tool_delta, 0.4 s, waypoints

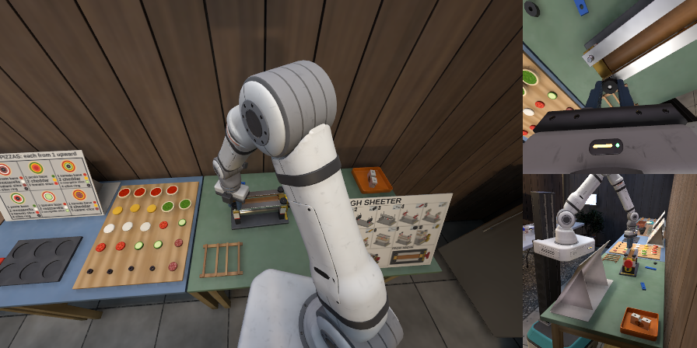R -101 659 405, 0 100 -1, 93 0 -36, 27. Base. Camera 810, 0 76 65, 100 0 0

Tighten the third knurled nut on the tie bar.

R500501500500500616473 B500500500
